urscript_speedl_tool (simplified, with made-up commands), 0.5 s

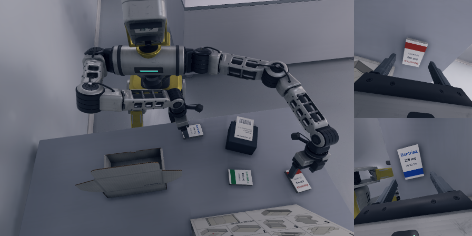R 42 823 531, 21 98 5, 20 0 -98, 87. L 505 822 319, 6 98 -20, 96 0 27, 86. Base. Camera 887, 1 82 57, 100 -1 0

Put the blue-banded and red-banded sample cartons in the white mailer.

right: speedl(in_tool([0.000, 0.001, 0.086, -0.01, -0.02, 0.00]), a=5)
right: rq_move(61)
left: speedl(in_tool([0.000, 0.001, 0.083, 0.00, -0.01, -0.01]), a=5)
left: rq_move(63)
set_base([0.000, 0.000, 0.000])
